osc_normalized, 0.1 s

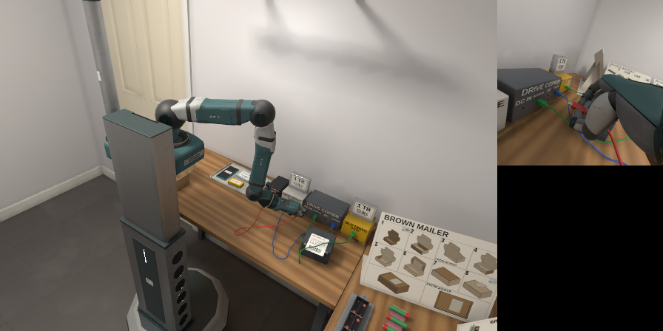R 306 -480 103, 45 -35 -82, 3 -91 41, 2, tips 18 34 106, 19 57 108, 7 45 64. Base. Camera -697 -796 1005, 72 43 -54, 54 -84 6

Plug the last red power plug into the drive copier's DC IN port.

[0.000, 0.000, 0.000, 0.000, 0.000, 0.000, 1.00, 0.000, 0.000, 0.000, 0.000, 0.000, 0.000, 0.000, 0.000, 0.000, 0.120, 0.000, 0.000]
